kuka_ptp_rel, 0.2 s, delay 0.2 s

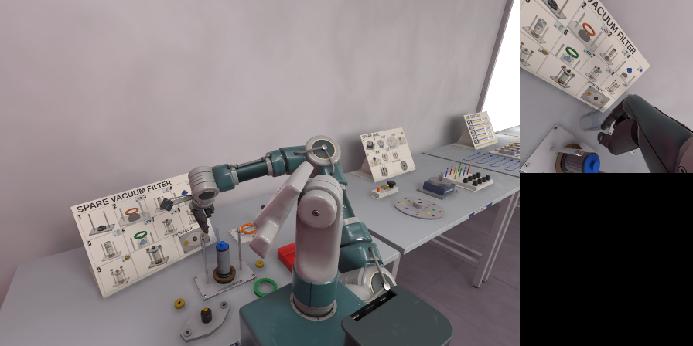R joints 133 15 -108 100 92 -81 78, 512 48 186, -2 -17 -99, 100 0 -2, 0, tips 15 34 124, 16 54 126, 6 44 73, -10 40 65, -21 39 59. Torso joints 563. Base. Camera -204 253 657, 80 -47 -37, -51 -86 -2

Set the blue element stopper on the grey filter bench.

PTP_REL {A1 0.27, A2 0.01, A3 0.44, A4 -0.58, A5 0.69, A6 -0.58, A7 -0.77}
GRIP(0.7)
SET_thumb({thumb_x 0.1, thumb_y -7.1, thumb_z 0.2})
SET_index({index_x -0.8, index_y 10.5, index_z 0.3})
